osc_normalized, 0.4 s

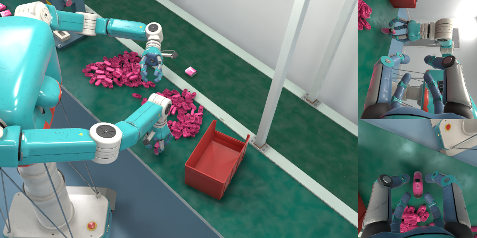R 480 27 48, -2 -4 -100, -34 94 -3, 41, tips 0 -27 123, 28 0 123, 0 28 123, -27 0 123. L 442 242 192, -1 -99 -16, 70 -12 70, 39, tips 0 26 123, 27 0 123, 0 -27 123, -27 0 123. Camera 539 -938 1376, 1 64 -77, 100 2 3

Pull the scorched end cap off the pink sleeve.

[0.000, 0.000, 0.000, 0.000, 0.000, 0.000, 0.51, 0.000, 0.037, 0.002, -0.034, 0.000, 0.001, 0.000, -0.026, 0.000, 0.034, 0.000, 0.001, 0.000, 0.000, 0.000, 0.000, 0.000, 0.000, 0.38, 0.000, 0.000, 0.000, 0.000, 0.000, 0.000, 0.000, 0.000, 0.000, 0.000, 0.000, 0.000]
